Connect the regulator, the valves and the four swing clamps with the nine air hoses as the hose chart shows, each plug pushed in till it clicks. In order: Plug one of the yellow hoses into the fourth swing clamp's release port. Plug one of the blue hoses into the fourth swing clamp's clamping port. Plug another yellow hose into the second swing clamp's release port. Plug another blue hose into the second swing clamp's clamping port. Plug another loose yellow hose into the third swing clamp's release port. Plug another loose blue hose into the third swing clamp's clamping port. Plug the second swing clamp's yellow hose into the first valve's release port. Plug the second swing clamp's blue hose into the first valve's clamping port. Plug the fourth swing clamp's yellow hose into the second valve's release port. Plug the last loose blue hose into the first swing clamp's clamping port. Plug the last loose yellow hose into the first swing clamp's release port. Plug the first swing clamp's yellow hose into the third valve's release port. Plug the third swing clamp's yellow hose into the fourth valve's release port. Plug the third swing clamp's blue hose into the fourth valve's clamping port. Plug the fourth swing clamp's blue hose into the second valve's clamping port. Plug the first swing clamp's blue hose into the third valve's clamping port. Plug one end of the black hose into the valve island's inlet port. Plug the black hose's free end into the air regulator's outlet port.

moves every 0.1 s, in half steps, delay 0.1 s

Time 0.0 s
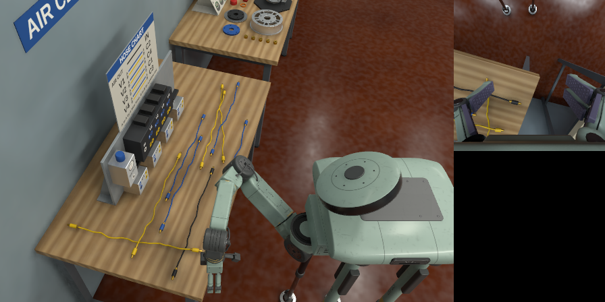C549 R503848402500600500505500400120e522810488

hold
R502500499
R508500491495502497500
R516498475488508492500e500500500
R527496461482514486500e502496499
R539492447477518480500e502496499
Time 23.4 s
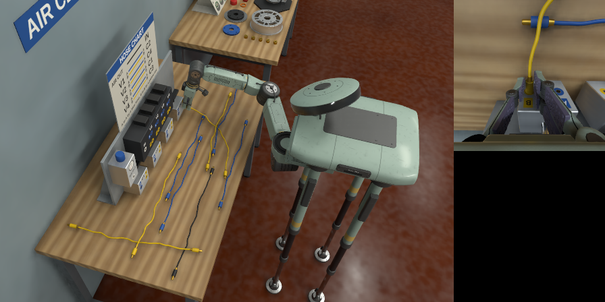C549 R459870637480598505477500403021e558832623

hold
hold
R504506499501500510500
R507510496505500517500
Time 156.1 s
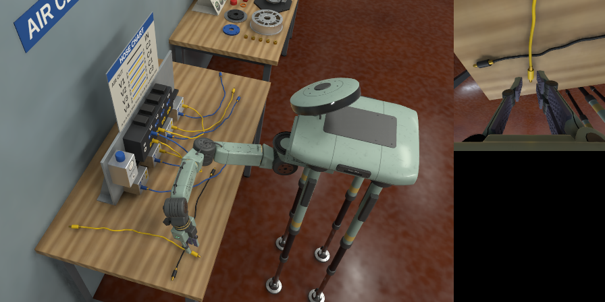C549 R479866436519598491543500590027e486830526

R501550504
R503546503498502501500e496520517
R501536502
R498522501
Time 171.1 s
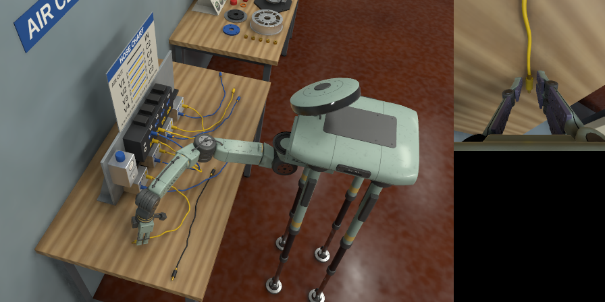C549 R429876448480598492536500407027e486829530

R500510500
R500504500
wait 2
R500500500500500500473
hold
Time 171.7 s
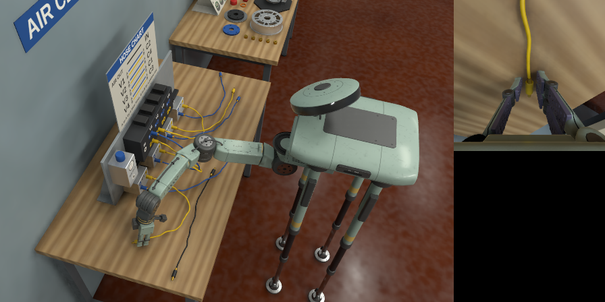C549 R429878448480598492536500407027e486829531

hold
hold
hold
hold
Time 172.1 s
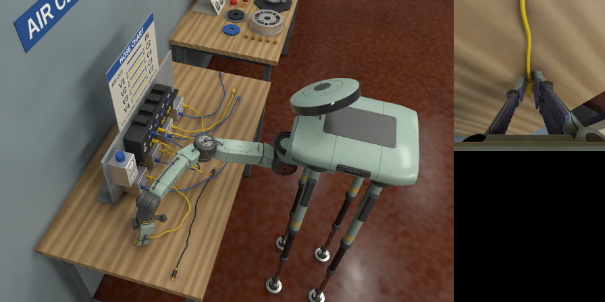C549 R429878448480598492536500407015e486829531

R500500500
hold
hold
hold
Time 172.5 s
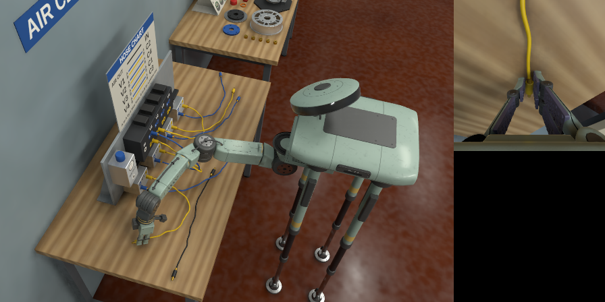C549 R429878448480598492536500407015e486829531

R502478506
R503454513
R507430529500502500500
R510422545500506500500
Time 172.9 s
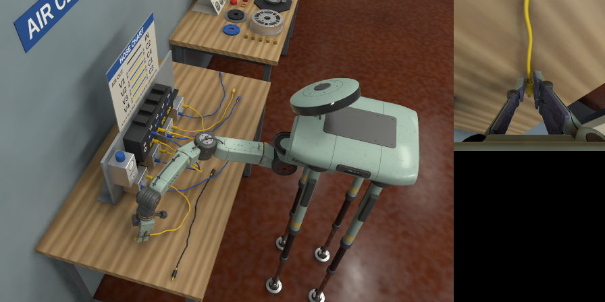C549 R430871450480598492536500407015e486827532

R516424563500508500500e511458555
R521436578502510499500e514458567
R523446589502512499500e516466576
R524452594502514499500e519474579
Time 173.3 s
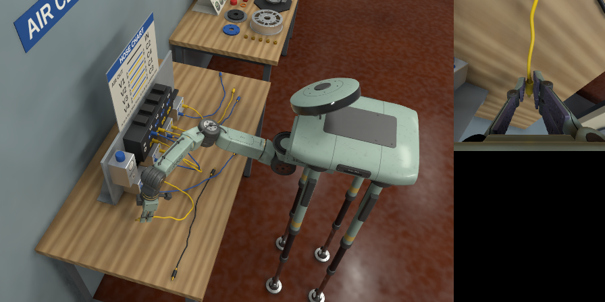C549 R433856464479598493529500404015e489819543

R522454595500514497500e523474578
R523452592500514497500e528474574
R523452592502514499500e532476570
R525452595502514499500e535478570
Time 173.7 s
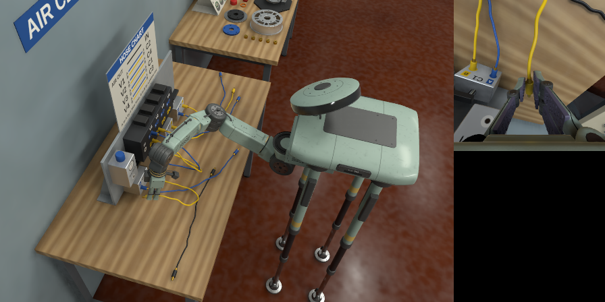C549 R439846485479598495519500402015e494813560

R523454592500512497500e536480565
R522454595500514497500e540480563
R523454592502514499500e540482558
R524454594502514499500e543484555
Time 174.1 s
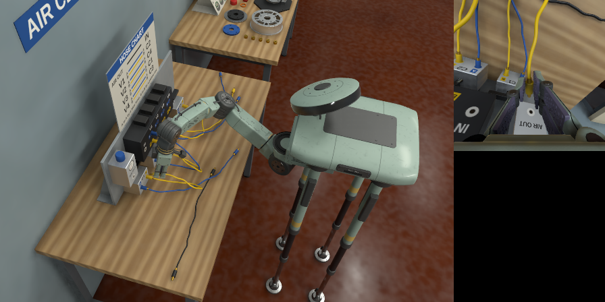C549 R444835505478598497509499400015e503808575

R524452594502514499500e546484553
R521452593502512499500e546484550
R523454592502512499500e545486545
R524456596502514499500e548488546
